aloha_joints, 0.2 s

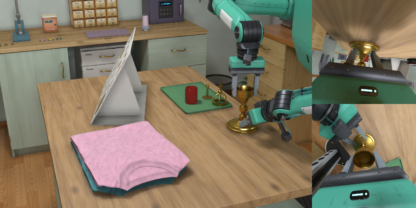R joints 98 -17 -95 85 -82 83 10, 397 251 131, 0 0 -100, 100 2 0, 58. L joints 74 94 -110 134 111 -19 -56, 381 282 33, 36 -71 -61, 89 45 0, 45. Torso joints 570. Camera 640 1604 646, 4 -92 -38, -100 -4 -2
[1.298, 1.643, -1.913, 2.338, 1.943, -0.331, -0.979, 0.41, 1.709, -0.291, -1.660, 1.482, -1.432, 1.457, 0.171, 0.53, 0.570]

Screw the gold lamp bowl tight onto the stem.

[1.290, 1.634, -1.917, 2.332, 1.910, -0.328, -0.954, 0.41, 1.724, -0.292, -1.672, 1.487, -1.425, 1.436, 0.522, 0.48, 0.569]
